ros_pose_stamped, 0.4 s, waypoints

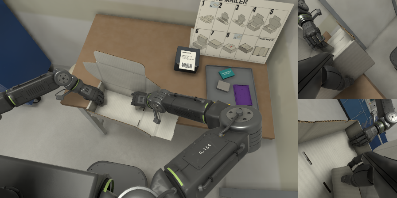R 453 -128 854, 30 -1 -95, 2 100 0, 2, tips 14 40 104, 17 66 105, 2 44 108, -11 46 102, -23 86 87. L 438 95 819, 2 -7 -100, 13 99 -6, 10, tips 14 -38 104, 18 -59 105, 4 -63 104, -10 -61 102, -23 -65 92. Base. Camera 124 -215 1652, 41 6 -91, 17 -98 1
right_pose: {position: {x: 0.4527, y: -0.1278, z: 0.8536}, orientation: {x: 0.011, y: 0.988, z: -0.001, w: 0.154}}
right_gripper: {position: 0.0016}
right_thumb: {thumb_x: 0.0141, thumb_y: 0.0405, thumb_z: 0.1041}
right_index: {index_x: 0.0171, index_y: 0.0655, index_z: 0.1054}
right_middle: {middle_x: 0.0021, middle_y: 0.0437, middle_z: 0.1078}
right_ring: {ring_x: -0.0106, ring_y: 0.0463, ring_z: 0.1024}
right_little: {little_x: -0.0233, little_y: 0.0856, little_z: 0.0870}
left_pose: {position: {x: 0.4383, y: 0.0955, z: 0.8190}, orientation: {x: 0.065, y: 0.997, z: -0.033, w: 0.012}}
left_gripper: {position: 0.0101}
left_thumb: {thumb_x: 0.0138, thumb_y: -0.0379, thumb_z: 0.1039}
left_index: {index_x: 0.0177, index_y: -0.0586, index_z: 0.1046}
left_middle: {middle_x: 0.0038, middle_y: -0.0626, middle_z: 0.1044}
left_ring: {ring_x: -0.0104, ring_y: -0.0607, ring_z: 0.1016}
left_little: {little_x: -0.0234, little_y: -0.0649, little_z: 0.0916}
base: {forward: 0.0000, left: 0.0000, turn_left: 0.000}

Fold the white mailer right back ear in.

right_pose: {position: {x: 0.4547, y: -0.1278, z: 0.8525}, orientation: {x: 0.012, y: 0.988, z: -0.002, w: 0.153}}
right_gripper: {position: 0.0005}
right_thumb: {thumb_x: 0.0095, thumb_y: 0.0478, thumb_z: 0.1009}
right_index: {index_x: 0.0172, index_y: 0.0657, index_z: 0.1054}
right_middle: {middle_x: 0.0046, middle_y: 0.0285, middle_z: 0.0987}
right_ring: {ring_x: -0.0106, ring_y: 0.0470, ring_z: 0.1023}
right_little: {little_x: -0.0232, little_y: 0.0883, little_z: 0.0856}
left_pose: {position: {x: 0.4375, y: 0.0963, z: 0.8047}, orientation: {x: 0.057, y: 0.998, z: -0.035, w: -0.002}}
left_gripper: {position: 0.0001}
left_thumb: {thumb_x: 0.0142, thumb_y: -0.0526, thumb_z: 0.0970}
left_index: {index_x: 0.0177, index_y: -0.0587, index_z: 0.1046}
left_middle: {middle_x: 0.0038, middle_y: -0.0622, middle_z: 0.1043}
left_ring: {ring_x: -0.0104, ring_y: -0.0597, ring_z: 0.1016}
left_little: {little_x: -0.0232, little_y: -0.0638, little_z: 0.0918}
